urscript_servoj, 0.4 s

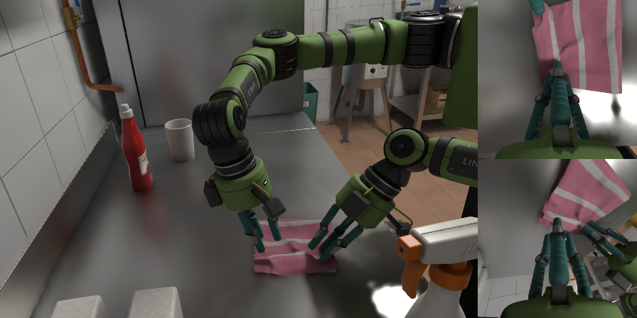R joints 90 51 -98 75 -74 86 -78, 506 -302 65, -17 20 -97, -97 -19 13, 28. L joints 72 -7 -96 89 41 -66 75, 433 -228 25, 42 -42 -81, -55 -82 15, 20. Torso joints 721. Camera 888 3 476, -65 -60 -46, -65 76 -7
servoj([1.5625, 0.8980, -1.7081, 1.3122, -1.2874, 1.5088, -1.3664]) # right
rq_move(186) # right
servoj([1.2549, -0.1275, -1.6706, 1.5570, 0.7174, -1.1513, 1.3071]) # left
rq_move(205) # left
set_torso([0.721])

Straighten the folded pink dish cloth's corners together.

servoj([1.5618, 0.8957, -1.7080, 1.3075, -1.2867, 1.5097, -1.3686]) # right
servoj([1.2594, -0.1124, -1.6688, 1.5443, 0.7559, -1.1050, 1.2342]) # left
rq_move(186) # left
